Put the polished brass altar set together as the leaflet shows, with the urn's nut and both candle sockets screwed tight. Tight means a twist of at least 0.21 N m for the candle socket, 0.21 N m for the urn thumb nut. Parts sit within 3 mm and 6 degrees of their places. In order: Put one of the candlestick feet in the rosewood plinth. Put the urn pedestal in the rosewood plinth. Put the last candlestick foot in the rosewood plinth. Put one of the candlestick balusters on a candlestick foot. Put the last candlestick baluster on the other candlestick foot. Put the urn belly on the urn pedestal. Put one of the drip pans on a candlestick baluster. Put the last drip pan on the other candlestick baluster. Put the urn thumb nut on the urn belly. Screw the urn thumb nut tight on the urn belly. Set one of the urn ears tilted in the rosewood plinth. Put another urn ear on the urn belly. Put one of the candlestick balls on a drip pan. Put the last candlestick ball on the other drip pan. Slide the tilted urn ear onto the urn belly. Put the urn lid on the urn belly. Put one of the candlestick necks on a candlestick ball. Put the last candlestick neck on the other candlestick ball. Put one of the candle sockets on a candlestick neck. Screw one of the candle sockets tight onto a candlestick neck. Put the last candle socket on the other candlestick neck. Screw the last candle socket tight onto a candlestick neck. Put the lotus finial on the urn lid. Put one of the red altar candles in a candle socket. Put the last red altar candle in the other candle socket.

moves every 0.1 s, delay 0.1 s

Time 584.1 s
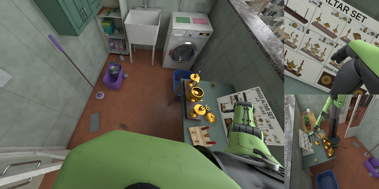C561 R678681306502599514598501479096t515488623i524604625m506606626r490540566e601602259

R500522501e500523499
R500518500e500524496
R500510500e501518495
hold
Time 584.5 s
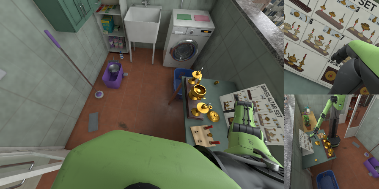C561 R678680306503599513598500479096t515488623i524604625m506606626r490540566e601602259

hold
hold
hold
R498501500t500503501i500499500m500499500
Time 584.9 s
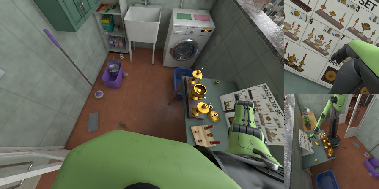C561 R678679306503599513598500479096t515488623i524604625m506606626r490540566e601603258

R492501502t500513502i500491501m500491500
R483500504t500516501i500489500m500488500
R472499505500498499500m500489500
R465501505500496500500t500508499m500489500
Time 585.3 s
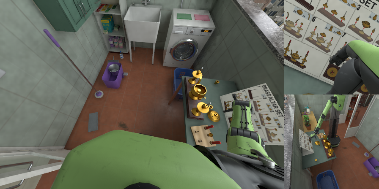C561 R673679307503599513598500479078t515501625i523593627m506597626r490540566e600606255

R466510504500492500500t500512500i500494499m500488500
R473520504500489501500t500515500i500488500m500488500
R484524503500489501500i500488500m500488500
R494521502501491500500t500503500i500488500m500490500
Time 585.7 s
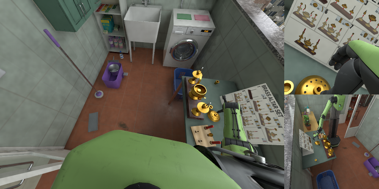C561 R661684308501599513600500491053t515515625i524584626m506583626r490540566e596613246

R498513501501495500500t500502500i500495500m500495500
Ri500495500m500496500
Rt500504499i500499499m500498499
Rt500501500i500498500m500499500
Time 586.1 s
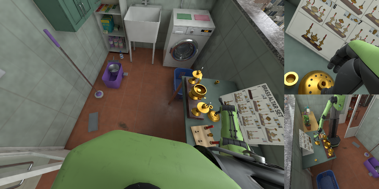C561 R659689309500599514600500498042t515518625i524575625m506575626r490540566e594614246

R501501500500499500500t500504499i500497500m500497499
R501508500500497500500t500499500i500500501m500500501
R500516501500494500500m500501500
R500520501500492500500i500501500m500501500
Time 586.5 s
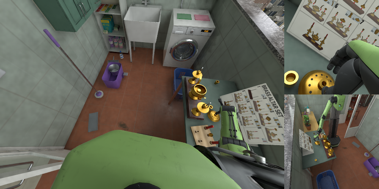C561 R660691309500599514600500500037t515521624i524574626m506573625r490540566e594614246

R500520500500492500500
R500517500500494500500
R500512500500495500500
R500506500
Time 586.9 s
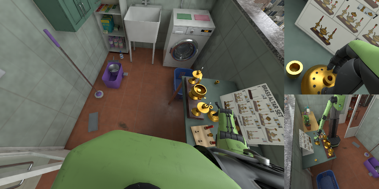C561 R660699309498599514599500511039t515520624i524574625m506574625r490540566e592614252

hold
R500500499
Rt500504500i500496500m500496500
Ri500495500m500495500
Rt500504500i500495500
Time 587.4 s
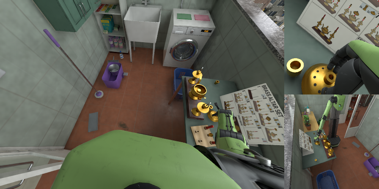C561 R660700309498599514599500512038t515520624i524573625m506574625r490540566e592613254

Rt500503500i500495500m500495500
Rt500503500i500495500m500495500
Ri500495500
Rt499503500i500495500m500495500
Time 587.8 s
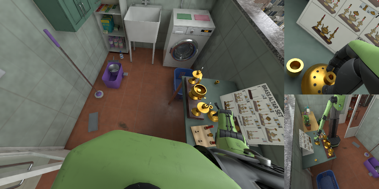C561 R660700309498599514599500512027t516525624i524567625m506567625r490540566e592613254

Rt499503500i500494500m500495500
Rt500503500i500500499m501500500
Rt500504501i500501500m500502500
Rt501504499i500496499m500497499
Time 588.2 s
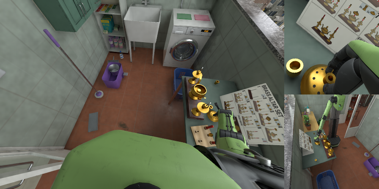C561 R660700309498599514599500512020t515527624i524562626m506563625r490540566e592613254

Rt502515496i499489498m499490497r500500498
Rt503526490i498484495m499485494r500500497
Rt503529488i497484494m499486493
Rt503530488i497484494m499486494r500500497
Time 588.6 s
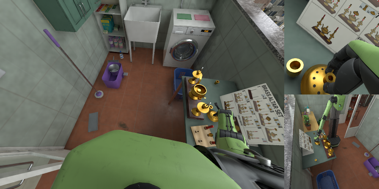C561 R660700309498599514599500512016t515530624i524560625m506561625r490540564e592613254

R500499500r500500497
R500495500500501500500m500486494
R500491500500503500500r500500497
R500485501500505500500
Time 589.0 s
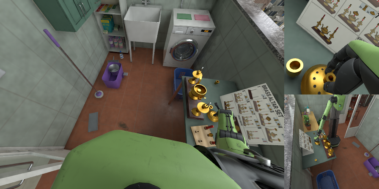C561 R660700309498599514599500512015t515531624i525560625m505561625r490540561e592613253

R500481501500507500500
R499478500500507500500i496484494m500485493r500501498
R499480500500507500500
R499487500
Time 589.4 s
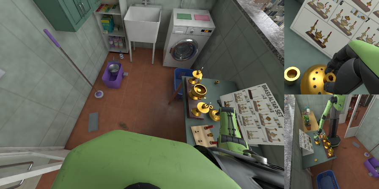C561 R660693309500599514600500503015t515531624i525560625m506561625r490541558e593614248

Rr500501499
R499499501500500500500
hold
hold
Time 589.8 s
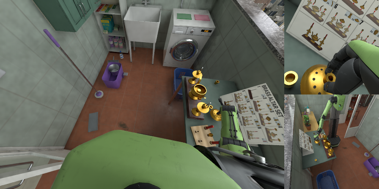C561 R660690309500599514600500499015t515530624i524560626m507561625r490542557e594614246

hold
hold
hold
hold
R499490502500503500500
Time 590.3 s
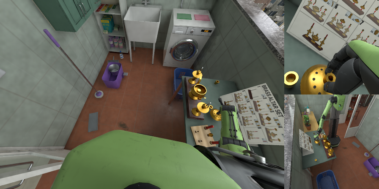C561 R660690309500599514600500499015t515530624i524560626m507561625r490542556e594614246

R498479505500506500500
R495470512t505529488r500501499
R491468519
R488465527499497500500
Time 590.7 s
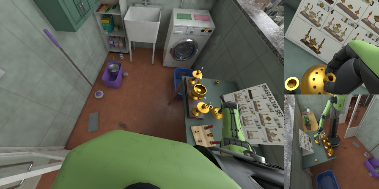C561 R659683311501599514600500494015t515530624i524560626m507561625r490542556e595613245

R485464532499493500500
R482466536499489499500
R481468537500487499500
R481470538500486499500
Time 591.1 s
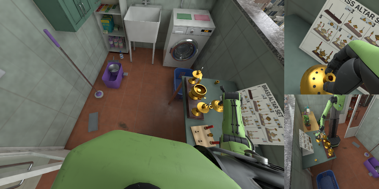C561 R653668323501599513600499503015t516530624i524560626m507561625r490543556e595612250

R479472540500485499500
R476476540500483499500
R473481539500482499500
R469487538500482500500
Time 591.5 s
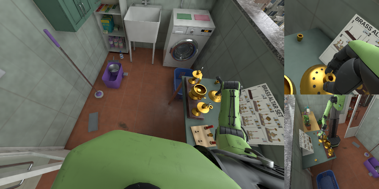C561 R645657339499599512597498524015t516530624i524560626m507561625r490543556e592612258

R466493536499483500500
R466501531500484500500
R470507526500486500500
R478513517500490501500
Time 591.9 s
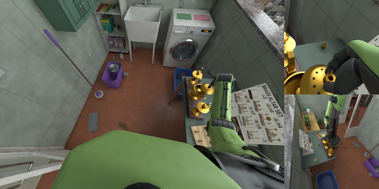C561 R632654354497599511588497548015t516530624i524560626m507561625r490543555e585612267

R487516509500494501500
R494512503
R498503501501499500500
hold
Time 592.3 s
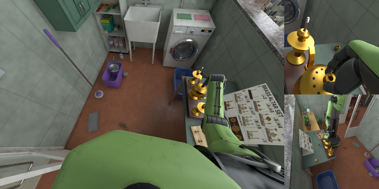C561 R626660359495599510583498556015t516530624i524560626m507561625r490543555e581613270

hold
R500501499500498499500
R500503498499497498500
R500504498
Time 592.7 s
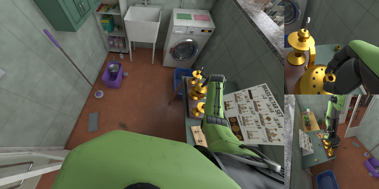C561 R626661359496599510582497557015t516530624i524560626m507561625r490543555e581613270

R500503499
R499503500500499500500
R499503500
R499503500
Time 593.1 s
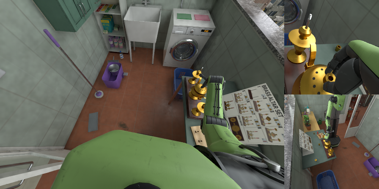C561 R626663358497600509581497559015t516530624i524560626m507561625r490543555e581614270

R499503499
R499502500
hold
hold
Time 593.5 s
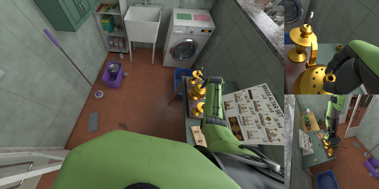C561 R626665358497600509580497559015t516530624i524560626m507561625r490543555e581614270

hold
hold
R500500500t502522492i497487495m499488494
Rt501508498i499496498m499496498
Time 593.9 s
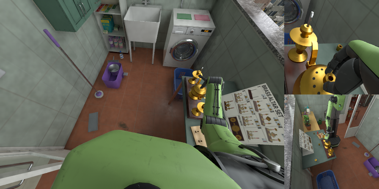C561 R626665358497600509580497559015t516530624i524560626m507561625r490543555e581614270

R499499500t500499500i500501500m500501500
Rt500498500i500502500m500502500
R499498499t500497500i500503500m501503500
Rt500497500i500504500m500504500
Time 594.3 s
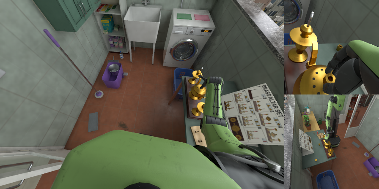C561 R626665359497599510580497560020t515528624i524562626m507564626r490543555e581614270

Rt500491500i500512500m500511500r500498504
Rt500493500m499509500r500497506
Ri499507500r500497507
Rt500499500r500499506
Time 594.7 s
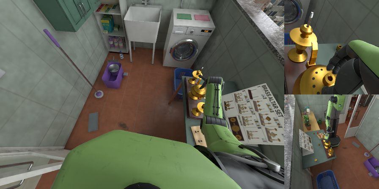C561 R626664359497599510580497559038t515520624i524573626m507573626r490541560e581614270

R500501499r500500505
Rm500499500
hold
hold
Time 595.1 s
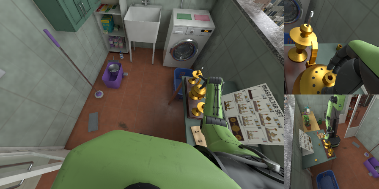C561 R626665358497600509580497559038t515520624i523573626m506574626r490540566e581614270

R501489500m500501500
R502479497500502499500m500501500
R506476485502504498500
R510480471503506496500
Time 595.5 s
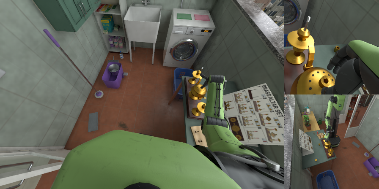C561 R626659357498599510581496558038t515520624i523573626m506574626r490540566e582614269

R513484459505507495500
R514489452505507494500
R513494449505506494500
R513497449505506495500
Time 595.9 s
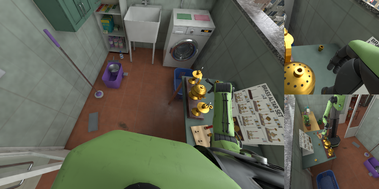C561 R632653340507598516586486549039t515520624i523573626m506574626r490540566e588617251

R512499449504506496500
R512501449503506497500
R511504449502506498500
R510507449501506499500
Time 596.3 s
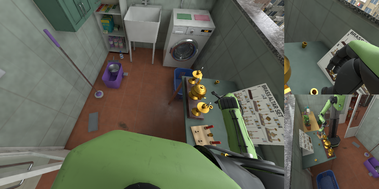C561 R638653319514597521589478541039t515520624i523573626m506574626r490540566e598612226

R509510449500506500500
R509511449499505501500
R508513450498505501500
R508514451497506502500
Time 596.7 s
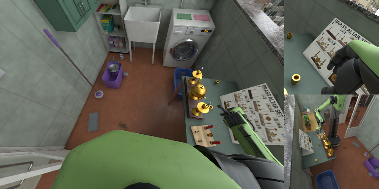C561 R642656297516597520591478534039t515520624i523573626m506574626r490540566e608597208

R508516451497507503500
R508518451496507503500
R507519451495507503500
R507520451494507502500
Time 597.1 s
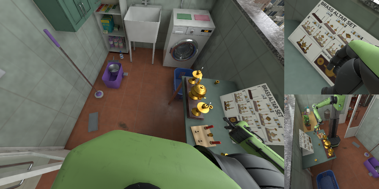C561 R645663277514598514595483526039t515520624i523573626m506574626r490540566e615580202

R508522451494508502500
R508523452494509501500
R507525453493509500500
R506526455493510500500
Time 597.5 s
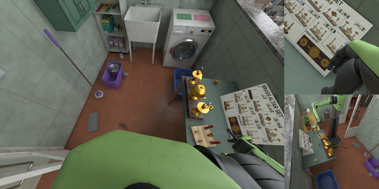C561 R649672256512599505598487516039t515520624i523573626m506574626r490540566e615575198

R506529458493512499500
R506531462492513499500
R504531470493513500500
R502527480495513500500
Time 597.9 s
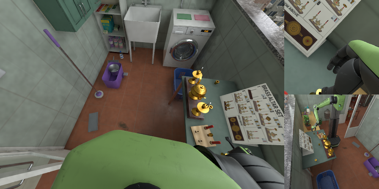C561 R652685239512599492599488500039t515520624i523573626m506574626r490540566e607586192

R500522490497511500500
R498516497498509501500
R498508499499505500500
R499502500
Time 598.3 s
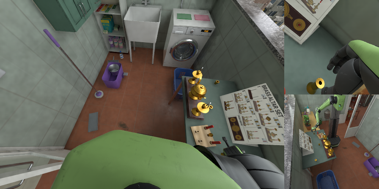C561 R651693235510599486598488486039t515520624i523573626m506574626r490540566e599599194

hold
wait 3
R500499501
hold
hold
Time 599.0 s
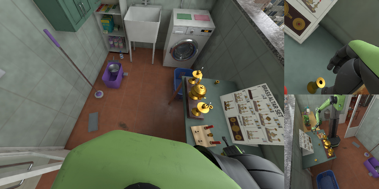C561 R651693235510599486598488485039t515520624i523573626m506574626r490540566e599600194

hold
R500503500500503500500
R500507500500506500500
R499510500500508500500
R499510501500508500500
